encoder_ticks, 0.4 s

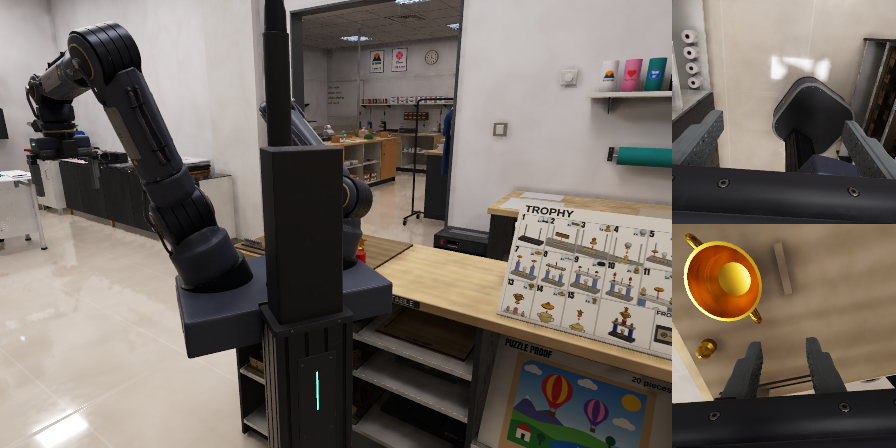R joints -36 60 -68 80 38 67 40, 550 -234 1009, -1 0 -100, -93 -38 1, 40. L joints 10 -11 -17 100 -21 81 4, 278 441 1183, 0 0 -100, 50 -86 0, 110. Torso joints 591. Base. Camera -874 255 1361, 88 -40 -27, -41 -91 0
1644,2732,1274,2954,2475,2806,2498,40,2165,1927,1849,3190,1808,2964,2095,110,591,0,0,2048

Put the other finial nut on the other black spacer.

1709,2837,1371,2725,2456,2854,2367,40,2165,1927,1850,3189,1808,2965,2095,110,590,0,0,2048
